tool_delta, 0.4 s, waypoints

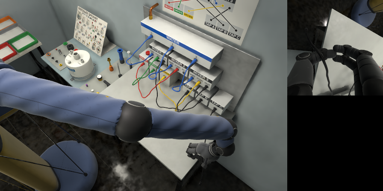R 203 1087 402, -34 92 21, -80 -40 45, 0, tips 0 -8 157, 15 3 159, -15 3 159. Base. Camera 1961, -5 80 60, 100 6 0

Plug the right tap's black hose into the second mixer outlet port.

R501497499500499500500t500504498i500496498m500496498
